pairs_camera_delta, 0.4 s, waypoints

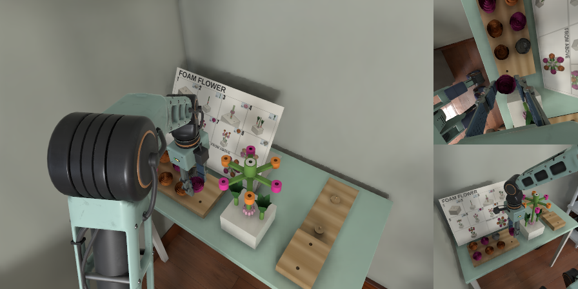R -61 110 864, 6 68 73, 58 -62 52, 47. Base. Camera 842, -6 -68 -73

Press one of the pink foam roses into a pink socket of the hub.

position x=+14 y=-71 z=-126 rotation rx=-0.5 ry=+0.0 rz=+0.0 grip=-10 | base forward=+0 left=+0 turn_left=+0.0
